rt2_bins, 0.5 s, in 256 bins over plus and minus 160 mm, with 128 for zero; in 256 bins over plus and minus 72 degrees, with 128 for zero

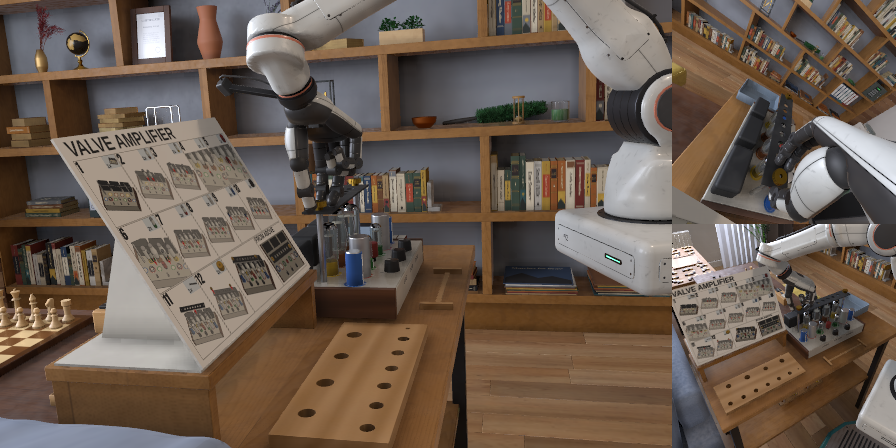R 607 -132 991, 0 1 -100, -57 -82 0, 36, tips 21 38 176, 34 95 178, 9 95 178, -14 57 94, -30 56 85. Base. Camera 699 1028 1178, -10 -98 -20, -99 12 -6

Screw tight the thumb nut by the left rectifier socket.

0 128 128 128 128 128 210 188 128 128 128 128 128 128 128 128 128 128 128 128 128 128 128 128 128 128
